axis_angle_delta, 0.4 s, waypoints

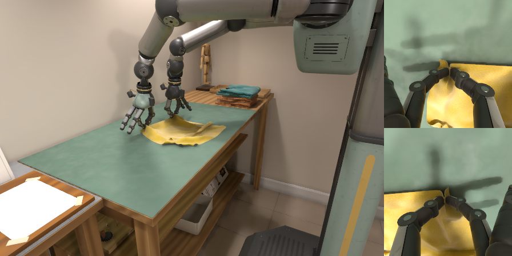R 651 -18 858, 9 -1 -100, -18 -98 0, 0, tips 0 -14 145, 23 98 133, 0 3 147, -23 99 133. L 683 161 858, 12 -2 -99, -17 -98 0, 0, tips 0 11 146, 23 -97 134, 0 -4 147, -23 -97 134. Base. Camera 42 884 1207, 46 -81 -36, -87 -49 -1

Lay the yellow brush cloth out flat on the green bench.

right position: -1.0 -0.4 4.0; rotation: -0.23 -0.82 0.53 1.0; gripper: 0.0; thumb: 0.0 2.9 -1.7; index: 0.0 -0.8 0.6; middle: 0.0 -3.9 -3.3; ring: 0.0 -0.8 0.6
left position: -1.1 -0.4 4.0; rotation: 0.09 0.69 0.72 0.6; thumb: 0.0 -1.8 -0.8; index: 0.0 1.0 0.7; middle: 0.0 2.2 -1.2; ring: 0.0 1.1 0.7
base: 0.0 0.0 0.0
